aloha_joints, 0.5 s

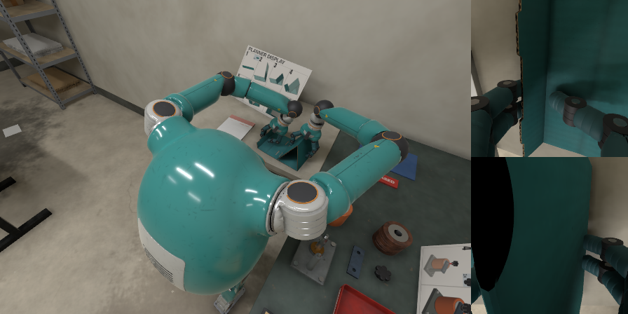R joints 96 43 -88 84 -80 69 -32, 507 -64 909, 0 14 -99, 1 -99 -14, 70, tips 0 -48 144, 12 39 146, -12 39 146. L joints 93 29 -87 77 -97 95 -22, 491 102 880, -1 37 -93, 0 -93 -37, 13, tips 0 8 141, 12 -22 148, -12 -22 148. Torso joints 480. Base. Camera -276 -271 1633, 55 41 -73, 63 -78 4
[1.630, 0.508, -1.523, 1.341, -1.687, 1.661, -0.393, 0.10, 0.000, 0.008, 0.141, 0.012, -0.022, 0.148, -0.012, -0.022, 0.148, 1.677, 0.743, -1.541, 1.469, -1.393, 1.201, -0.552, 0.56, 0.000, -0.048, 0.144, 0.012, 0.039, 0.146, -0.012, 0.039, 0.146, 0.480, 0.000, 0.000, 0.000]

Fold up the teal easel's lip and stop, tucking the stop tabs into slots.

[1.635, 0.486, -1.487, 1.324, -1.671, 1.625, -0.396, 0.09, 0.000, 0.013, 0.144, 0.012, -0.013, 0.145, -0.012, -0.013, 0.145, 1.660, 0.723, -1.552, 1.453, -1.402, 1.186, -0.557, 0.44, 0.000, -0.005, 0.134, 0.012, 0.001, 0.136, -0.012, 0.002, 0.137, 0.478, 0.000, 0.000, 0.000]
